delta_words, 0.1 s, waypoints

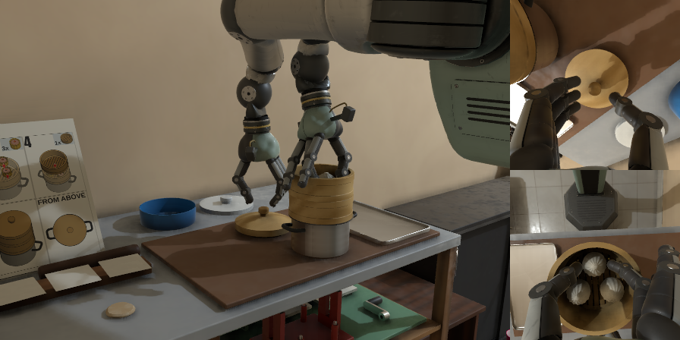R 150 270 998, 17 94 -30, -79 -5 -61, 38, tips 0 -29 145, 23 93 137, 0 27 147, -23 93 136. L 19 343 1128, 9 100 -3, -96 9 27, 43, tips 0 31 145, 23 -30 146, 0 -30 146, -23 -30 147. Base. Camera 432, 0 24 97, 100 -1 0

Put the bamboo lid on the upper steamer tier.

R right 8 up 50 away 11 tipaway 0 open 1t500500500i500507494m500500500r500507494 L up 1 tipaway 0 open 1t500500500i500500500m500501500r500500500 B500500500
